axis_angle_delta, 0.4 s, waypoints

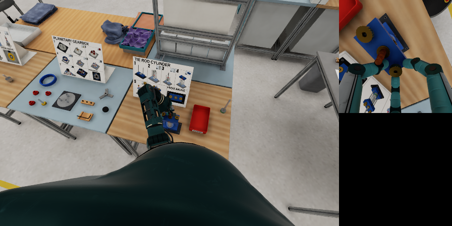R 504 140 958, 0 -1 -100, -37 93 -1, 33, tips 0 -24 152, 22 13 152, -21 12 153. Base. Camera 95 14 1720, 48 11 -87, 21 -98 0

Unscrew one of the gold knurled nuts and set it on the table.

position: 0.0 0.0 0.0; rotation: 0.25 0.38 0.89 0.1; gripper: 0.6; thumb: 0.0 1.8 -0.6; index: -2.0 -1.1 -0.9; middle: 2.1 -1.2 -1.0
